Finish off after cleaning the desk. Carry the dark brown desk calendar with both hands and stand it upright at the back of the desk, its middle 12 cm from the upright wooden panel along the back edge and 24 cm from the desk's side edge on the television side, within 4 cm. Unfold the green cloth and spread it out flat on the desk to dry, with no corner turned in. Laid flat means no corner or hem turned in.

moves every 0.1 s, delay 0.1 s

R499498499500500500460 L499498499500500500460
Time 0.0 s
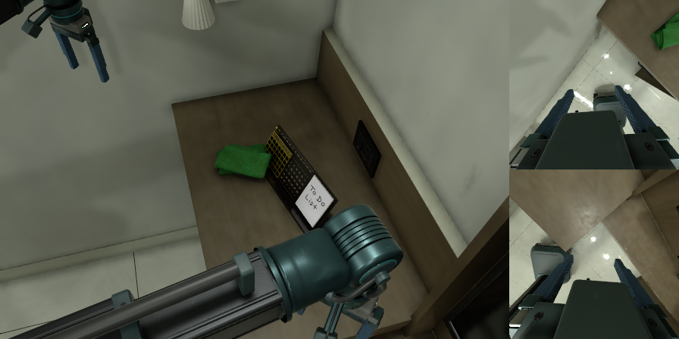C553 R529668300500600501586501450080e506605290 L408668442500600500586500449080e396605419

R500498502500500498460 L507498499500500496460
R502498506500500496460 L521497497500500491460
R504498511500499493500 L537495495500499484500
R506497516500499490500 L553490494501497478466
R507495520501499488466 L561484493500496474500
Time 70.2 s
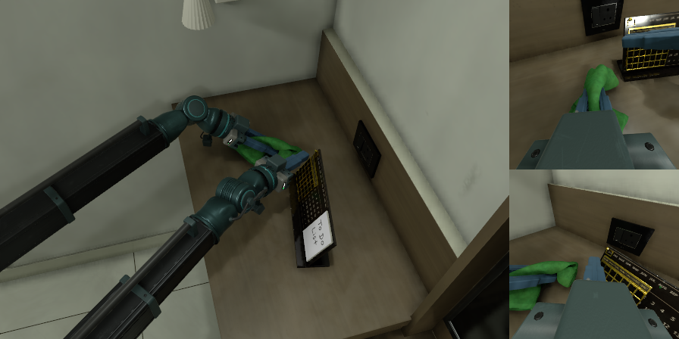C553 R532712416565533569573500432000e477691355 L514727436583556500500500400015e446691417

R483498481 L487502513500493502500
R487498484 L488501510500494502500
R492498490 L491501507500496502500
R496499495 L495501505
R498499499
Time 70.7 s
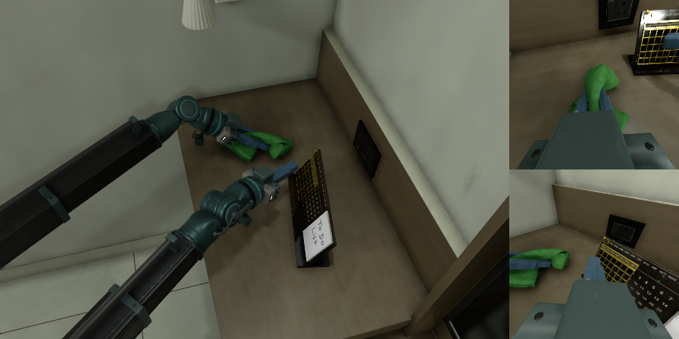C553 R526712408565532569573500432000e470691346 L509727441582557507509499400015e442691417

hold
hold
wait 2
R500499499500500500531 L499501501501499501540
R499499498 L499501501501499501540
R498500495498500499500 L499501501500500501540
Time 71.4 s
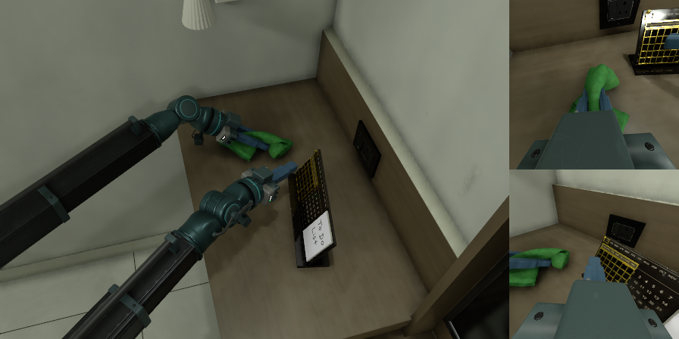C553 R525712408565532569573500432000e470691346 L509727441582557508510500400015e442691417

R496502490495500497500 L499501501500500501540
R492507477489501495500 L499501501500499501540
R488511463484502493500 L499499500500499500534
R490508464485502493500 L498493500500500497500
R495503481492501496500 L498487499500501494500
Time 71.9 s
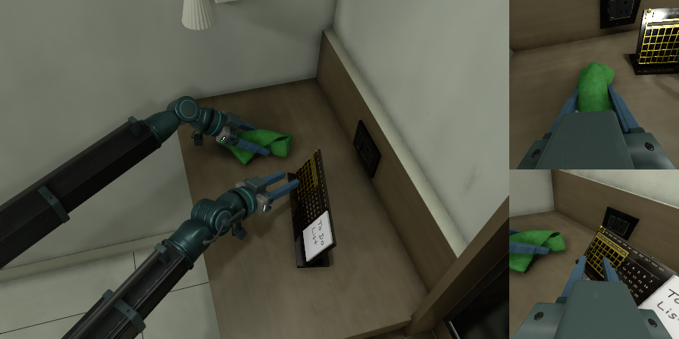C553 R522715398568538563572484432031e465691340 L509727441582557508510500401055e442691417

L499489498500501495500
L499494498
hold
hold
hold
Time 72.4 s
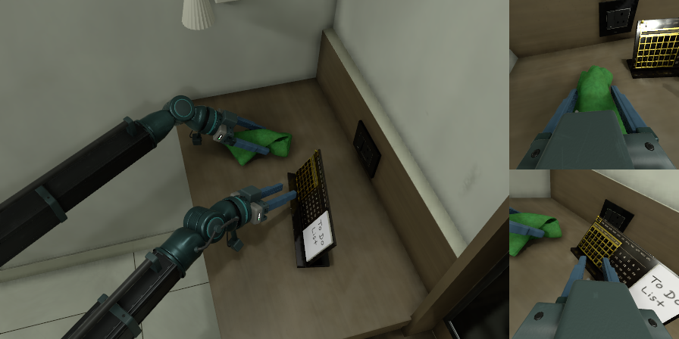C553 R521717394570540559570477433031e462691337 L508724441585552508509500400065e439691417

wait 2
L498490499500500496500
L497481498501500491500
R499498499 L493471498501500487500
R500498497499500499500 L491465499500499484500
R500497491495501496500 L493467499496498485500
R501497483491501492500 L499472496492497487500
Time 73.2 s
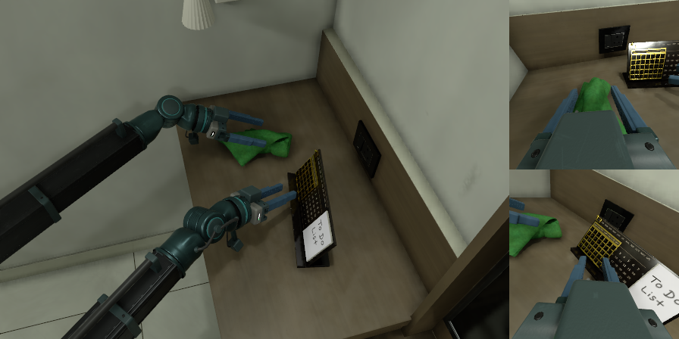C553 R521717393570540559570476433031e462691337 L506714440593536508510498400065e432691415

R502495473486501488500 L507479492486497490500
R503493466483502485500 L513485488480497493500
R504491463481502484500 L516488488477497494500
R505489462480503483500 L517489488476498495500
R506486463480504483500 L517490487475498495500
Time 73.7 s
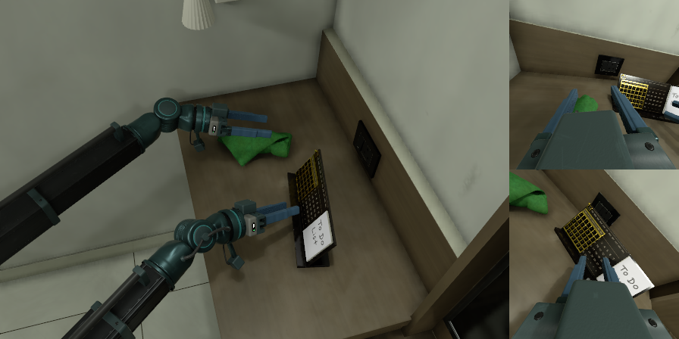C553 R523715379580537547559444442031e458691330 L511705436598521506513468406065e434691412

R507484465480504484500 L518490487475497495500
R508483466481505484500 L518489488475497496500
R509482469482506486500 L518489489474498496500
R511481473483506487500 L518489490474498496500
R512481476484506488500 L518490491475497496500
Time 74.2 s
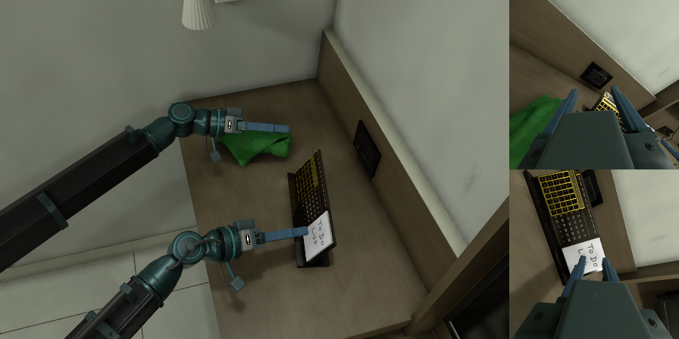C553 R528707360593525528534412466031e454691323 L521701430599514502512426434065e442691410

R512481478485507489500 L519490491474497496500
R513482481486508490500 L519490491474497496500
R514482482487508491500 L519490492474497496500
R514483484488507491500 L517491494475497496500
R512485488490506493500 L514492495479498497500
